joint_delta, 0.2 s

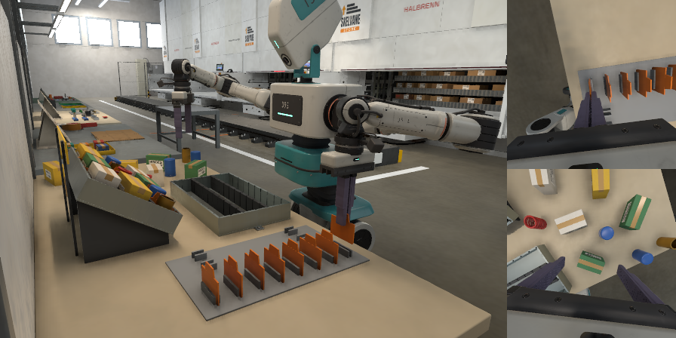R joints 120 68 -100 103 -75 105 -114, 413 -367 1038, 0 0 -100, -50 -87 0, 128. L joints 99 114 -88 138 95 -99 -59, 224 430 932, 1 0 -100, 99 12 1, 2. Torso joints 330. Base. Camera 747 1058 1259, -40 -88 -25, -91 41 1

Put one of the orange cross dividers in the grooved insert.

R498500499499499498499500 L522424538497551456557498 B500500500
